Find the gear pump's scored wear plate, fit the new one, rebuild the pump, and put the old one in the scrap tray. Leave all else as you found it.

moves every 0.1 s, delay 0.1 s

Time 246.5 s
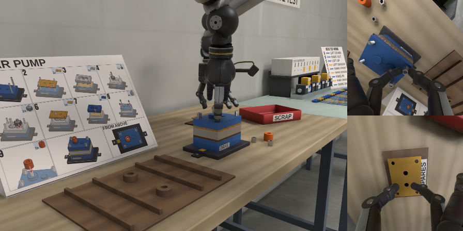C513 R537553547500600499575500434024t500478645i523603629m500520647r477602629e596439523 L531541455500599514504514401009t500515644i523397628m500488645r477396628e487449391

L501498498500489498500
hold
L501499498500500500500
hold
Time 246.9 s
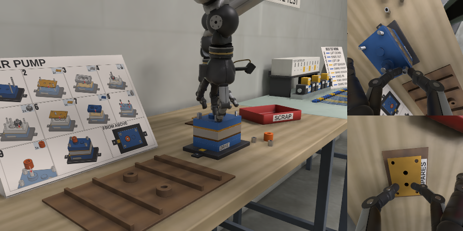C513 R536553547500600499575500434024t500478645i523603629m500520647r477602629e596439523 L531541454500599514519514403009t500514645i523397628m500487646r477396628e487450391

Lt500499500m500507497
Lt500500501m500502499
L500498499t500501500m500499500
hold
L500499499500501501500
L500498499500506501500t500501500m500499500e499495502
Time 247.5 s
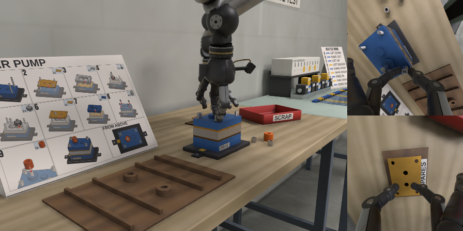C513 R536553547500600499575500434024t500478645i523603629m500520647r477602629e596439523 L531541454500599514518514403012t500515645i523397628m500485646r477396628e487450391

L500497499500514502500t500503500m500497500
L500495500500530504500t500504500m500497500
L501496500500546506500t500505500
L500500499500554508500r500501501e499487506
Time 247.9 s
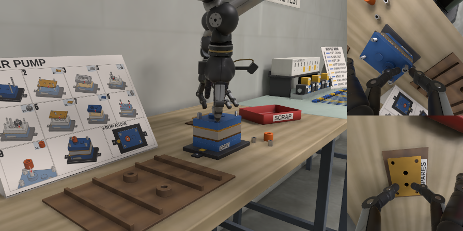C513 R536553547500600499575500434024t500478645i523603629m500520647r477602629e596439523 L531539454500599514474513404018t500518645i523397628m500482646r477396628e487446392

L500503499500555508500i500501501
L500503500499556508500
L501502500499556508500m500499500
L501500499499555508500e499486507
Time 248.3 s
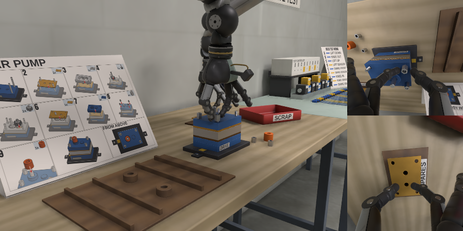C513 R536553547500600499575500434024t500478645i523603629m500520647r477602629e596439523 L530541455499599513410505457021t500520645i523397629m500482646r477397629e487442395

L501499499500554507500
L500499500500556507500
L501499500499556508500e501485509
L501499500499555508500
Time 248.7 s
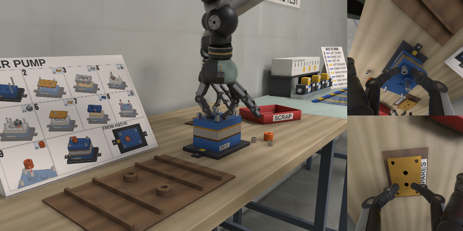C513 R536553547500600499575500434024t500478645i523603629m500520647r477602629e596439523 L530541456499599513408494538022t500520645i523398629m500481646r477397629e487435398

L501499500500555508500
L501499499500555508500e502485508
L501498499500555508500
L501498499499556508500
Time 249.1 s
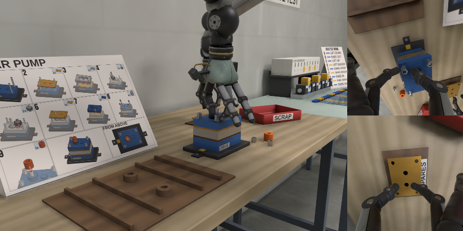C513 R537553547500600499575499434024t500478645i523603629m500520647r477602629e596439523 L531540456498599514469486594022t500520645i523398629m500481646r477397629e488429402

L502499499499555507500e504484510
L501499499499554507500
L501499499500555508500
L501500498500555508500e501497502
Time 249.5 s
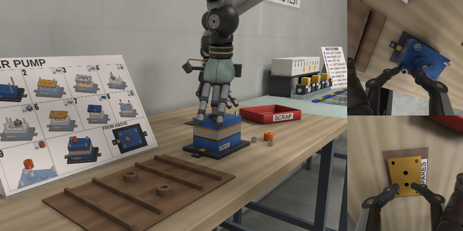C513 R537553547500600499575500434024t500478645i523603629m500520647r477602629e596439523 L532540456498599514550489586022t500520645i523398629m500481646r477397629e490422406

L501499498500556508500e499502499
L501499498499555508500e499503498
L501499498499555508500
L501500499500555507500
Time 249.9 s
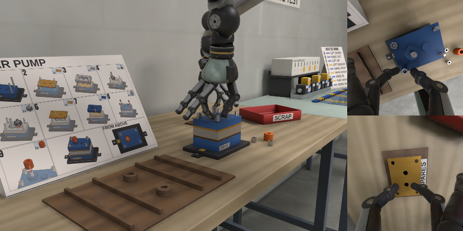C513 R536553547500600499575500434024t500478645i523603629m500520647r477602629e596439523 L532541455498599514596497529022t500520645i523398629m500481646r477397629e490423406

L501500499500552507500
L501499499500537505500
L501499499500521503500
L501500499500509501500
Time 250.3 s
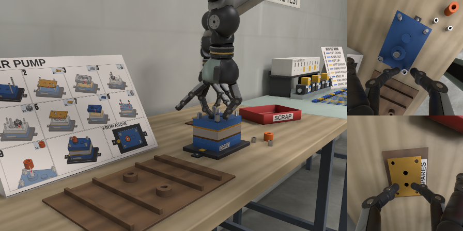C513 R537553547500600499575500434024t500478645i523603629m500520647r477602629e596439523 L532541455499599515592506461022t500520645i523398629m500481646r477397629e492418409

hold
L500499499
hold
Lt500493500i500499499m500504501r500499499
Lm500510497
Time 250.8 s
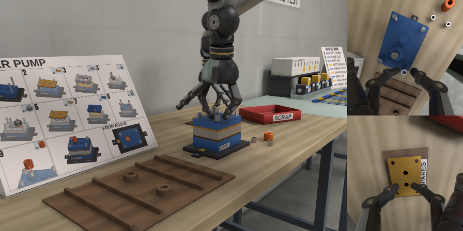C513 R536553547500600499575500434024t500478645i523603629m500520647r477602629e596439523 L532541455500599515591506460022t500520645i523398629m500481646r477397629e492417409

hold
Lm500510496
Lt500498500m500509496
Lt500497500m500509496
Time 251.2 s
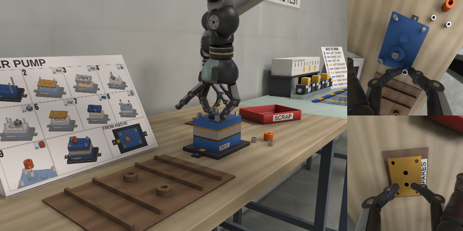C513 R536553547500600499575500434024t500478645i523603629m500520647r477602629e596439523 L532541455500599515591506460009t500514645i523397628m500487645r477396628e492417409

Lt500496499
Lt500495499
Lt500494498
Lt500494498
Lt500494497
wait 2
L500499499500492499500
L500499499500481498500
L500499499500465496500e498509498
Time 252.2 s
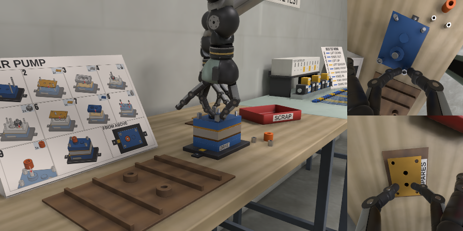C513 R537553547500600499575500434024t500478645i523603629m500520647r477602629e596439523 L532541455500599515595505468009t500513645i523397628m500486645r477396628e491419408

L500499498500453494500
L500499499501447493500
L500499499501445493500
R501498498 L501499498501446492500e496514491
